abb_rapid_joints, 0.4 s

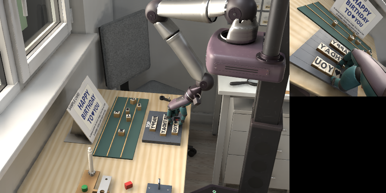R joints 16 101 -2 120 -16 -77 -14, 276 -10 27, 0 0 -100, 99 14 0, 12, tips 16 28 124, 15 64 125, 6 45 62, -10 43 56, -22 42 51. Torso joints 915. Base. Camera 11 1352 986, 25 -82 -51, -96 -29 0
MoveAbsJ [15.8,101.1,-2.2,120.2,-16.1,-76.7,-13.8], vmax, fine, tool0;
g_MoveTo 11.5;
Set_thumb [15.5,27.9,123.8];
Set_index [15.2,63.6,124.9];
Set_middle [6.4,45.2,62.4];
Set_ring [-10.0,42.8,55.9];
Set_little [-22.0,41.7,50.9];
Set_torso [914.8];
Set_base [0.0,0.0,0.0];

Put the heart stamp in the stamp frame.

MoveAbsJ [15.5,101.4,-1.8,119.7,-15.6,-76.5,-14.0], vmax, fine, tool0;
g_MoveTo 0.0;
Set_thumb [16.5,41.5,120.0];
Set_index [17.0,50.7,121.0];
Set_middle [6.4,44.5,62.9];
Set_ring [-10.2,43.1,55.8];
Set_little [-21.2,40.9,51.5];
Set_base [-0.1,0.2,0.0];
